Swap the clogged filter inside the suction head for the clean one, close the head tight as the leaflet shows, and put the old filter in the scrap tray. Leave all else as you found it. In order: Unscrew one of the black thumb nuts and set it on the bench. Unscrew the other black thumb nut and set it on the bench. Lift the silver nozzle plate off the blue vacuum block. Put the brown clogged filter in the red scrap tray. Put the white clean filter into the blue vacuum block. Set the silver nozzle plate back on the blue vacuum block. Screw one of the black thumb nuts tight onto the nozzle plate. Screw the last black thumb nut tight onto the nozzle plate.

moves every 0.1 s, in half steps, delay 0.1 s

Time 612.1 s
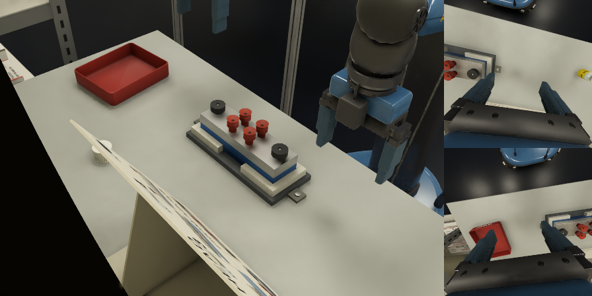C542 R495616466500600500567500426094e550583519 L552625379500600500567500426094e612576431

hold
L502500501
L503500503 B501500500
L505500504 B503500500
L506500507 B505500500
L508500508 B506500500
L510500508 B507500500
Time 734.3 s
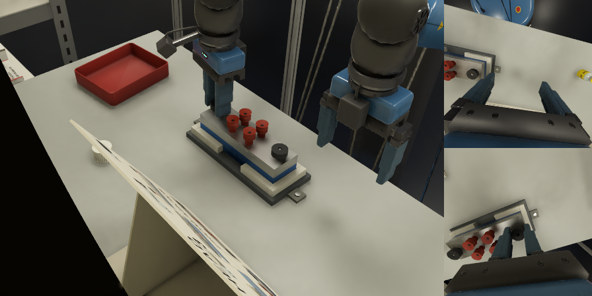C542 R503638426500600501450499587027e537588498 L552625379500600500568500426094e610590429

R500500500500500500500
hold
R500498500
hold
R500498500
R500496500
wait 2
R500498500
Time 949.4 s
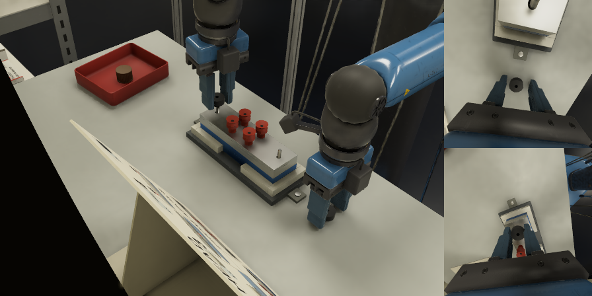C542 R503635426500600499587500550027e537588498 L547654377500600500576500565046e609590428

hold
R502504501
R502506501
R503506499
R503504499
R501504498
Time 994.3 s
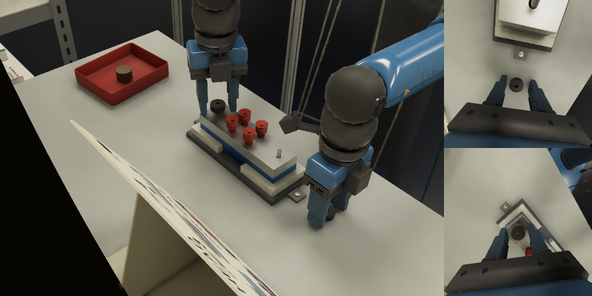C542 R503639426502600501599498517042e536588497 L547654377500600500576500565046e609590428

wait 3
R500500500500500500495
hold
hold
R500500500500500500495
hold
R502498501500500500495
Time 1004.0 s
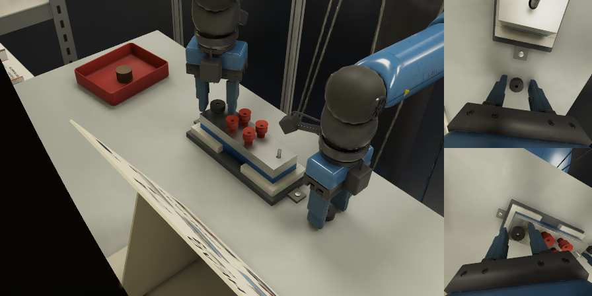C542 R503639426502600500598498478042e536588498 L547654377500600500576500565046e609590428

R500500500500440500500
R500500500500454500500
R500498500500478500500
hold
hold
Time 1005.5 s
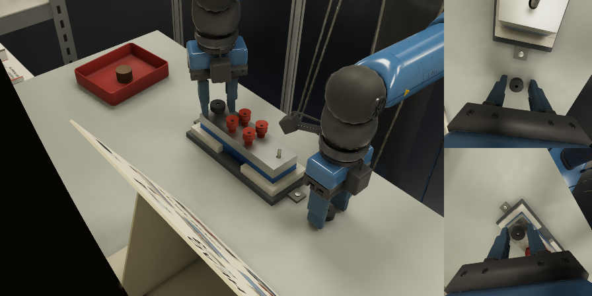C542 R503639426502600501599498517035e536588497 L547654377500600500576500565046e609590428

R500500500500500500495
R500498500500500500495
R500498500498500499495
hold
R500498500500500500495
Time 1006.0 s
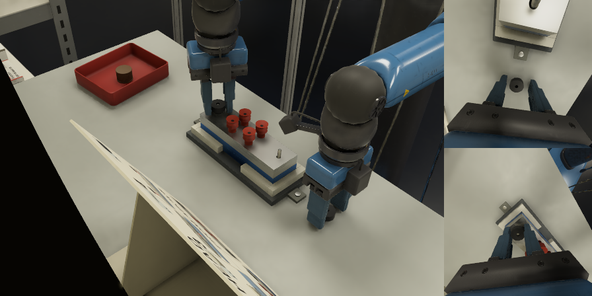C542 R503639426502600500599498517028e536588498 L547654377500600500576500565046e609590428

hold
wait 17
R500498500500518500500
R500498500500550500500
R500498500500572500500
R500498500500578500500
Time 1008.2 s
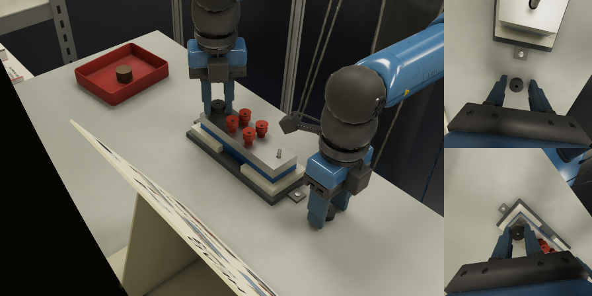C542 R503639426502600500600498499027e536588498 L547654377500600500576500565046e609590428

R500498500500576500500
R500498500502576501500
R500498500502578501500
R500498500500578500500
R500500500500578500500
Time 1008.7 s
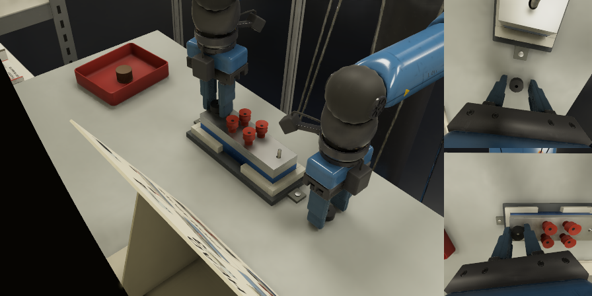C542 R503639426502600500578498437027e537588498 L547654377500600500576500565046e609590428

R500500500500578500500
R500498500500576500500
R500498500500576500500
R500500500500578500500
R500498500500578500500
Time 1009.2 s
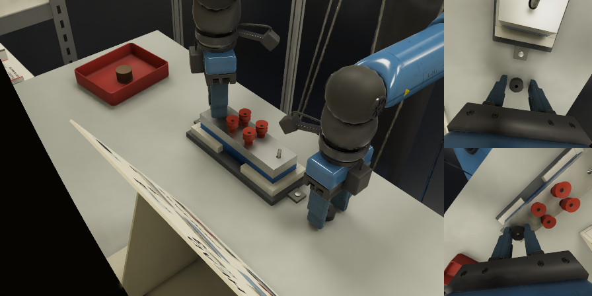C542 R503639426501600498506498400027e537589499 L547654377500600500576500565046e609590428

R500498500500578500500
R500500500501576498500
R500498500501576498500
R500498500500578500500
R500498500502578501500
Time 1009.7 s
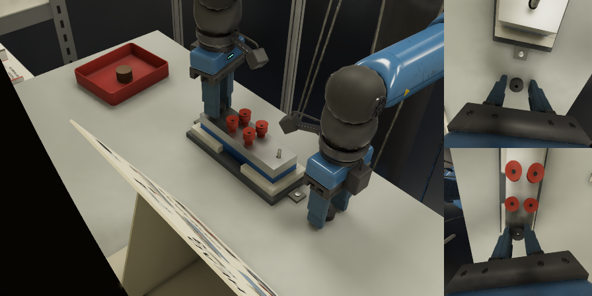C542 R503639426500600498437499422027e537589499 L547654377500600500576500565046e609590428

R500498500502578501500
R500500500500578500500
R500498500500560500500
R500498500500528500500
hold
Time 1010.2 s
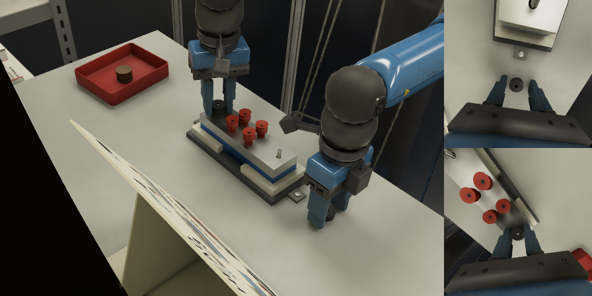C542 R503639426499600499402499481027e537589499 L547654377500600500576500565046e609590428

hold
R500498500500500500515
hold
hold
R502500501
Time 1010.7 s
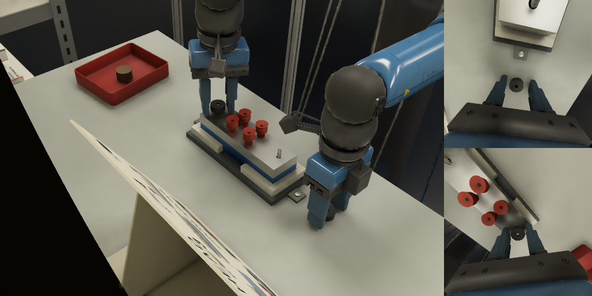C542 R503639426499600499401499484041e537589499 L547654377500600500576500565046e609590428

hold
hold
R500500500
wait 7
R500498500500500500495
hold
R500500500
hold
R500500500500500500495
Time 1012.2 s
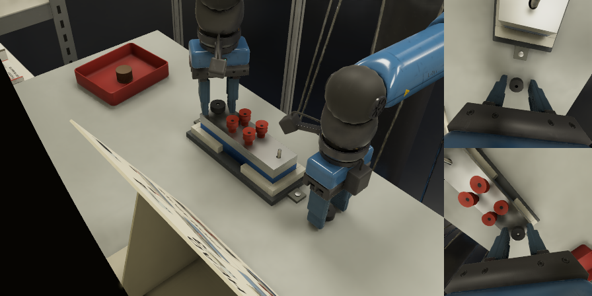C542 R503639426499600499401499484038e537589499 L547654377500600500576500565046e609590428

hold
R500498500500500500495
hold
R502500501500500500495
hold
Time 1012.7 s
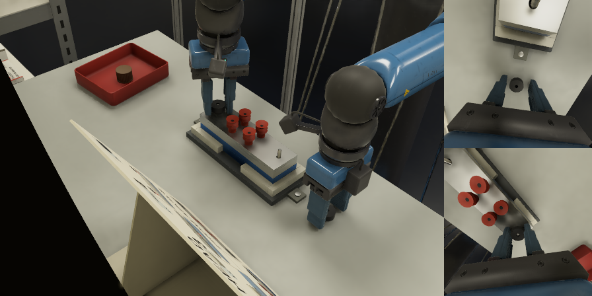C542 R503639426499600499401499484028e537589499 L547654377500600500576500565046e609590428

hold
hold
R500500500500498500505
hold
hold
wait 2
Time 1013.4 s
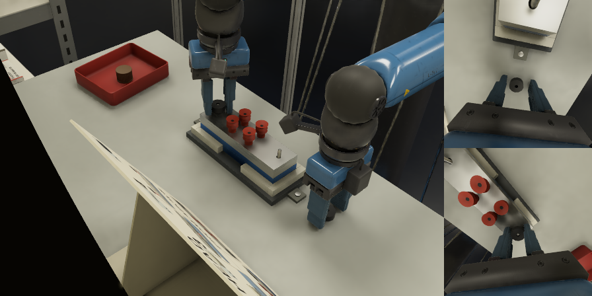C542 R503639426499600499401499483027e537589499 L547654377500600500576500565046e609590428

hold
hold
hold
hold
hold
hold
hold
hold
hold
R500500500500500500515
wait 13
R500498500500486500500
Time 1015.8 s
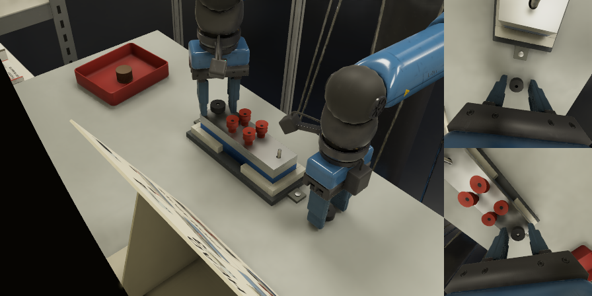C542 R503639426499600499401499483042e537589499 L547654377500600500576500565046e609590428

R500498500500462500500
R500500500500446500500
R500500500500440500500
R502500501502440501500
R502500501501440503500
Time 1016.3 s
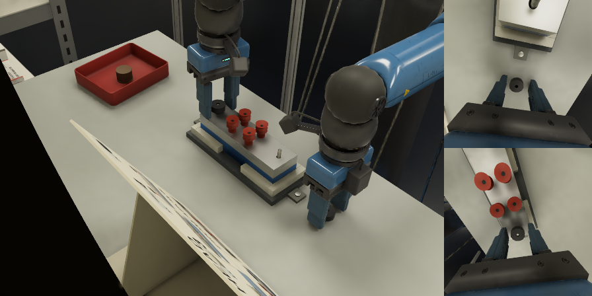C542 R503639426499600499417499444042e537589499 L547654377500600500576500565046e609590428

R500500500499440502500
R499500502500440500500
R499498502500440500500
R500498500500440500500
R500500500502440501500
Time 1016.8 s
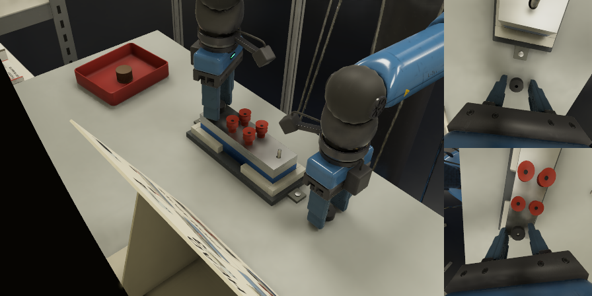C542 R503639426499600499462498407042e537589499 L547654377500600500576500565046e609590428

R500500500502440501500
R501500498500440500500
R501500498500440500500
R500500500500440500500
R500498500500442500500
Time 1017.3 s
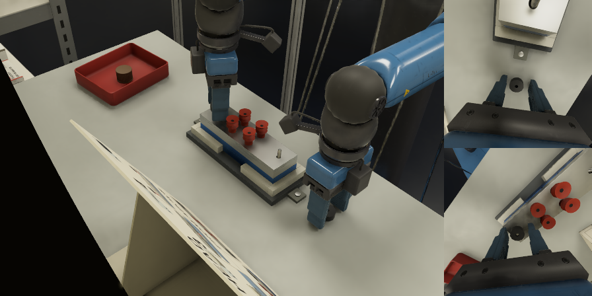C542 R503639426499600499519499402042e537589499 L547654377500600500576500565046e609590428

R499498502501442503500
R500500500501440503500
R500500500500440500500
R500500500500440500500
R499500502500440500500
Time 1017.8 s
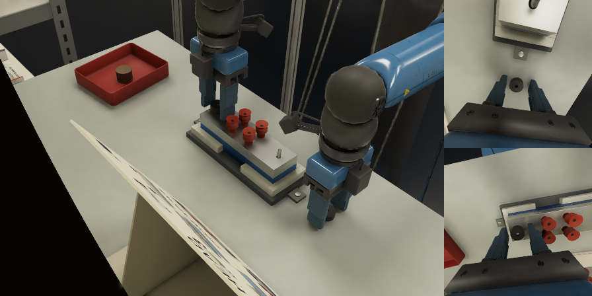C542 R503639426499600498570500428042e537589499 L547654377500600500576500565046e609590428

R501500503502440501500
R502498501502440501500
R501498498500440500500
R500500500500440500500
R500500500499440502500
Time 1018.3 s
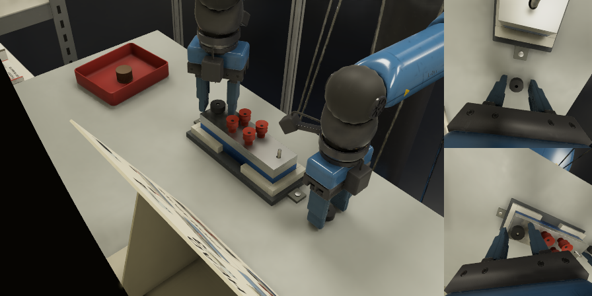C542 R503639426500600499598500479042e537589499 L547654377500600500576500565046e609590428

R500500500499440502500
R502500501500454500500
R501500503500480500500
hold
hold
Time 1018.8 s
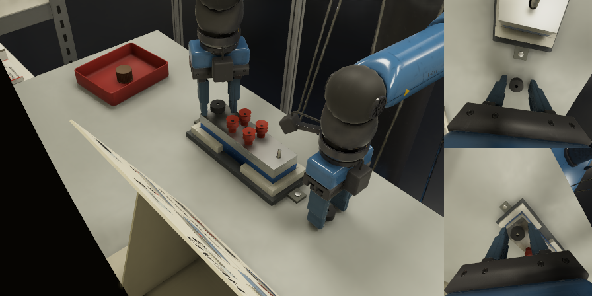C542 R503639426499600498599501517042e537589499 L547654377500600500576500565046e609590428

hold
R499498497
hold
R500500500
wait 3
R500500500500500500495
hold
R500498500
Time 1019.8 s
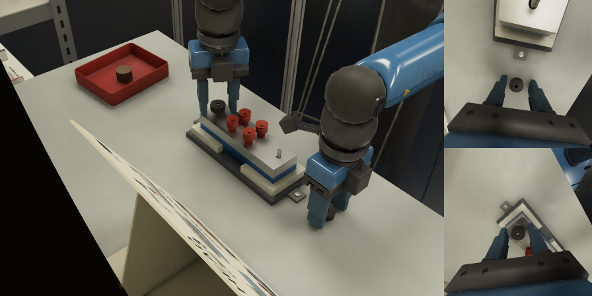C542 R503639426499600498599501516042e537589499 L547654377500600500576500565046e609590428

hold
R502500501500500500495
hold
R500500500500500500495
hold
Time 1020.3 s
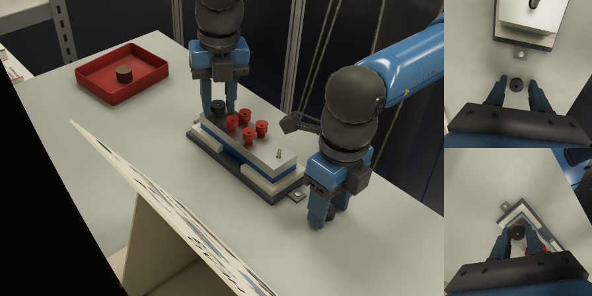C542 R503639426499600498599501517032e537589499 L547654377500600500576500565046e609590428

R500498500500500500495
hold
hold
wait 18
R500498500500506500500
R500498500500518500500
